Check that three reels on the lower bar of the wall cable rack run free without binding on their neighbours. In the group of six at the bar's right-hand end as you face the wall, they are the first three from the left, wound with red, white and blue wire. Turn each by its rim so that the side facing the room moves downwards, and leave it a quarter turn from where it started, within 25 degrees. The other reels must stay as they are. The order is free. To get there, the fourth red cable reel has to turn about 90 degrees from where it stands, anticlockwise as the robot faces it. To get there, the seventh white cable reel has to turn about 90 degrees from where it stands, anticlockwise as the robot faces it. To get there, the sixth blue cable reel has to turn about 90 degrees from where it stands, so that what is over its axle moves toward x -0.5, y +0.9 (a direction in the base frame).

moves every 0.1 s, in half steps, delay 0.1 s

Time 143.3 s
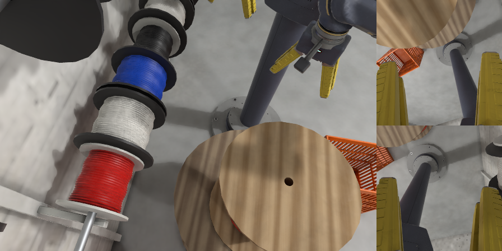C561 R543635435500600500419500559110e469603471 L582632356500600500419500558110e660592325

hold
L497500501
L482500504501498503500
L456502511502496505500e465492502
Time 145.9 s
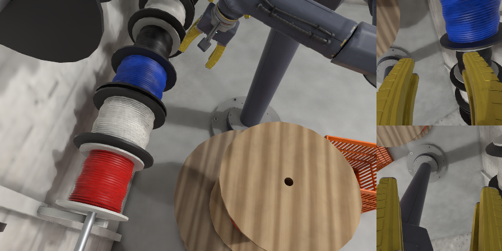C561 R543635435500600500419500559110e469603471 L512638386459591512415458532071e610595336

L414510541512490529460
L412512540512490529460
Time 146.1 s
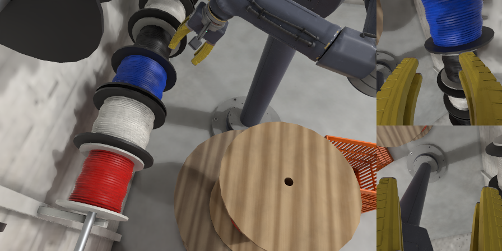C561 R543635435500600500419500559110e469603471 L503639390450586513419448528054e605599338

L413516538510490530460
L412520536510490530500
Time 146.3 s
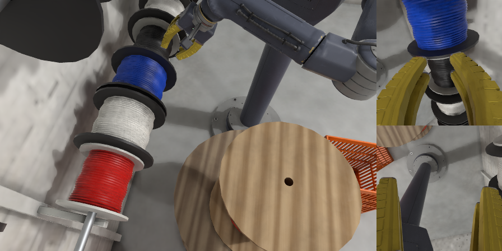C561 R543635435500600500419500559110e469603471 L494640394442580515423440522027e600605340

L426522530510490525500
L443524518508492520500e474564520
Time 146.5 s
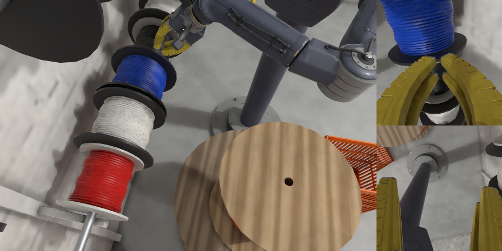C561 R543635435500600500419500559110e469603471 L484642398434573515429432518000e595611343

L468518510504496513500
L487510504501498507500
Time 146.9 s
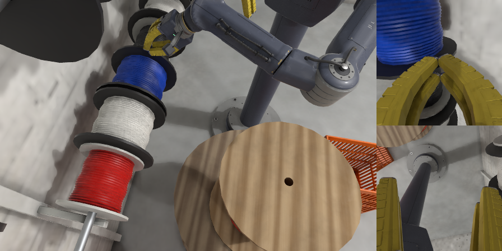C561 R543635434500600500419500559110e469603471 L476646401427566515435425513000e592620345

L496512498
L492524498
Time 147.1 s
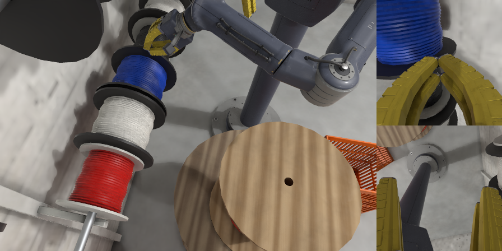C561 R543635435500600500419500559110e469603471 L477646401426566514435425513000e592620345

L490530502
L492528503
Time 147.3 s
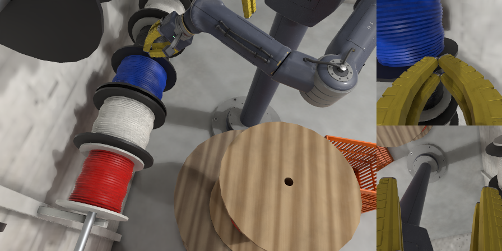C561 R543635435500600500419500559110e469603471 L476648400426566514435425513000e591622346

L509526500
L528528494502500501500
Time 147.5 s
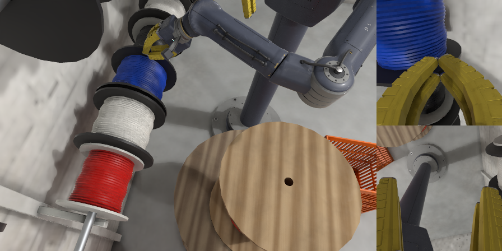C561 R543635435500600500419500559110e469603471 L475651401426566514436425513000e591623346

L541538490501500503500
L548546489
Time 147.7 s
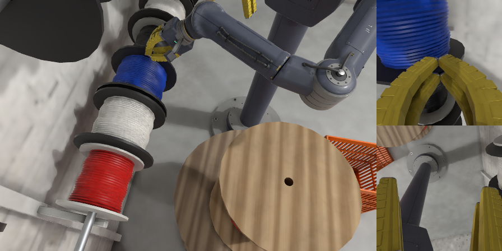C561 R543635435500600500419500559110e469603471 L478652400426565515436424512000e593625345

L548556489
L543560491499500502500
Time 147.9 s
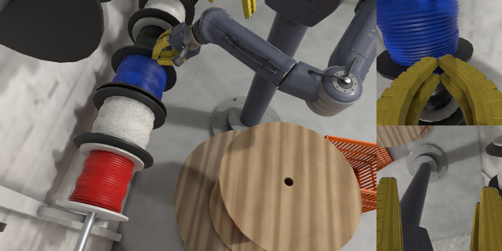C561 R543635435500600500419500559110e469603471 L483656399425565515437424512000e598628342

L540562491
L536564491501498503500
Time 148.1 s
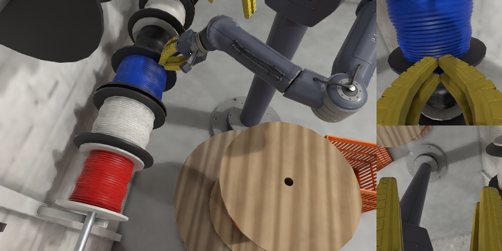C561 R543635435500600500419500559110e469603471 L488662398425564515437423513000e603632340

L530570493
L523574494501500503500
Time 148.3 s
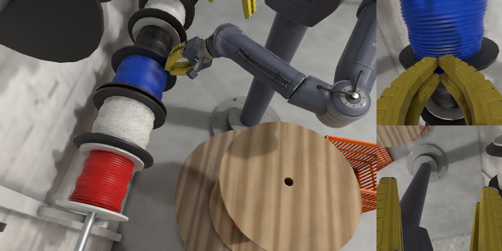C561 R543635435500600500419500559110e469603471 L492668397424563515438423512000e607637338

L513578496
L505578498
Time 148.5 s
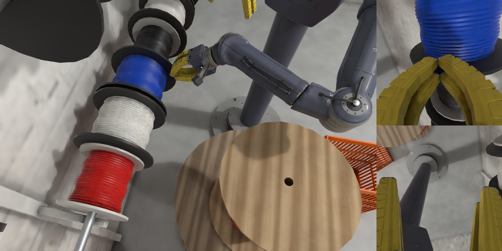C561 R543635435500600500419500559110e469603471 L496674397423562515439422512000e611643338

L496566498500498500500
L491552500
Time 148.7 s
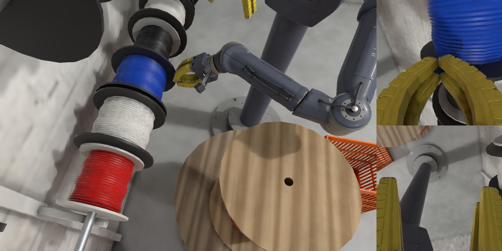C561 R543635434500600500419500559110e469603471 L498682396423562516439421512000e614649338

L488528501
L490510502
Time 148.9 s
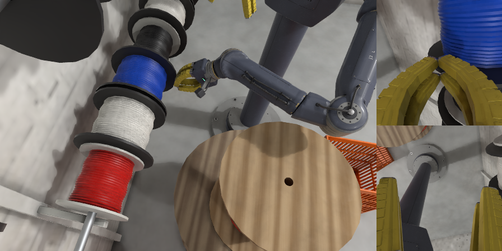C561 R543635435500600500419500559110e469603471 L498688396423562516440421512000e615653340

L491498500
hold
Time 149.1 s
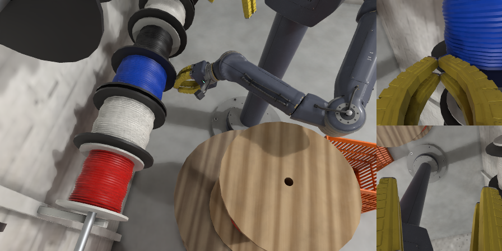C561 R543635435500600500419500559110e469603471 L497690397423562516440421512000e615654340

L496496498
L526496493498498495500
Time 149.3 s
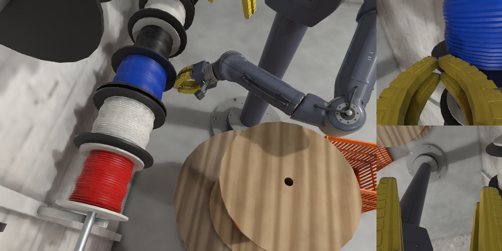C561 R543635435500600500419500559110e469603471 L497690397423562516439421512000e615654340

L553490484498498490500
L550468472
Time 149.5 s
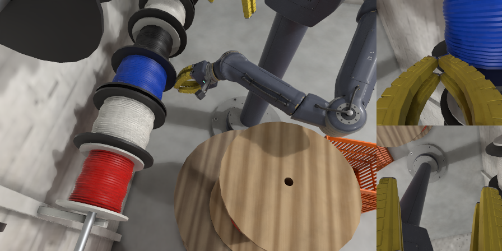C561 R543635435500600500419500559110e469603471 L499689396424563515438422512000e616653339

L525444459
L499430441499500502500
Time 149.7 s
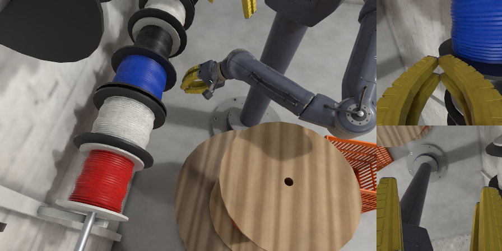C561 R543635435500600500419500559110e469603471 L505687394425565514436424512000e620650336

L483426424500500504500
L473432412
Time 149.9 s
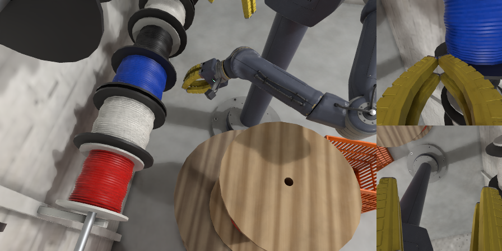C561 R543635435500600500419500559110e469603471 L506680388425565514437424512000e623644333

L465436410503502504500
L460440407
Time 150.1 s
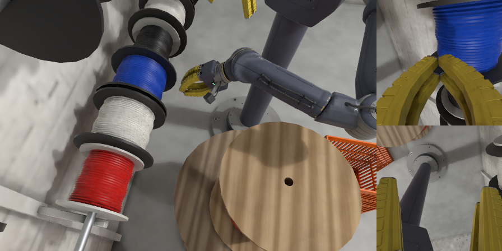C561 R543635434500600500419500559110e469603471 L503672379424563514438423512000e625638331

L457446408500500504500
L454450411500500504500
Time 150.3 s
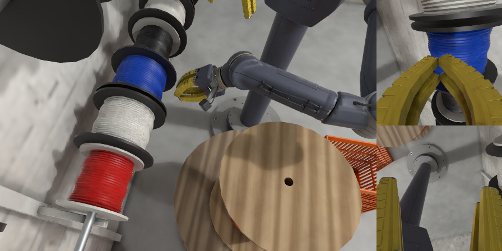C561 R543635435500600500419500559110e469603471 L499666369423562516439422512000e625633330

L449452411500500504500
L445454411500498504500
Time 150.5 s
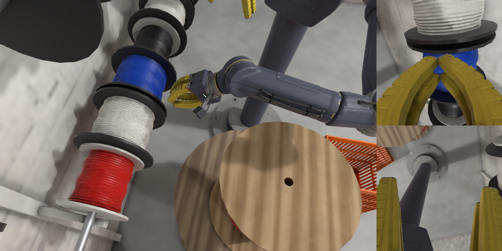C561 R543635435500600500419500559110e469603471 L494661360423561516440421512000e624630330

L439458413500498504500
L436462415500498504500
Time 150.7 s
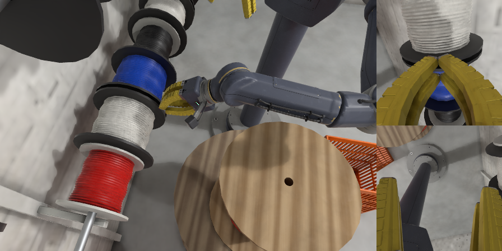C561 R543635435500600500419500559110e469603471 L489656350422560516441420512000e621627330

L431464415500498504500
L426468421500500504500
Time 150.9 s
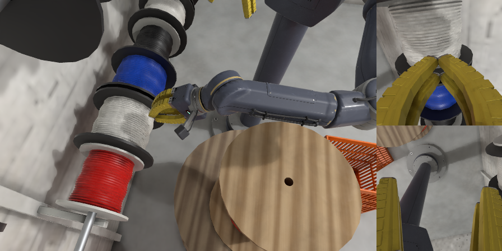C561 R543635435500600500419500559110e469603471 L482652341421559516442419511000e615625332

L421474430500500504500
L424484454500498504500
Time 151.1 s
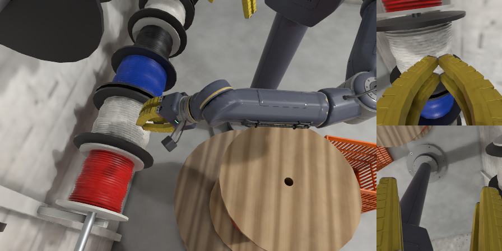C561 R543635435500600500419500559110e469603471 L475648333420558516443418511000e607623336

L436494476
L462500492
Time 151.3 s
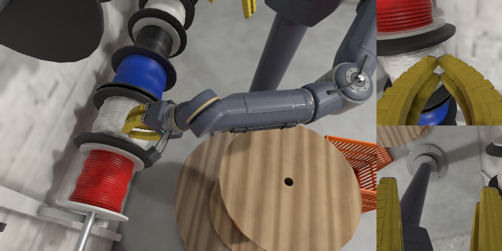C561 R543635434500600500419500559110e469603471 L467646327419556517445417511000e597622342

L486502497
L498502499
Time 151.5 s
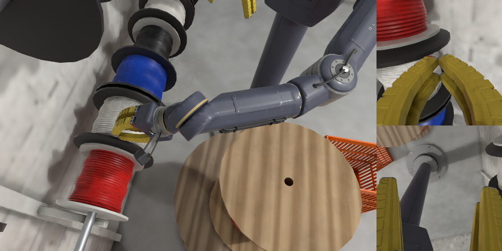C561 R543635435500600500419500559110e469603471 L462646326419556517445417511000e591621346

hold
hold
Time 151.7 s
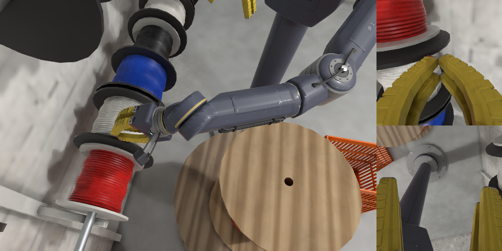C561 R543635434500600500419500559110e469603471 L462646326419556516445417511000e590621346

hold
L497512501
